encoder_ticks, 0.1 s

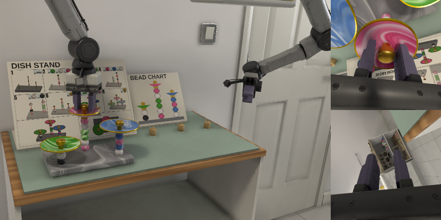R joints 3 52 -60 105 100 -71 -22, 128 -188 970, -64 63 -44, 31 -31 -90, 26. L joints -48 96 -35 122 14 -28 -129, 100 483 998, 0 0 -100, 52 85 0, 33. Torso joints 777. Base. Camera -898 745 1304, 84 -46 -29, -46 -88 5
2077,2638,1371,3244,3185,1245,1792,26,1504,3144,1648,3433,2213,1729,581,33,777,0,0,2048

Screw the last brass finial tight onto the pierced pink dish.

2077,2638,1371,3244,3184,1245,1792,26,1571,3135,1589,3433,2229,1725,869,33,777,0,0,2048
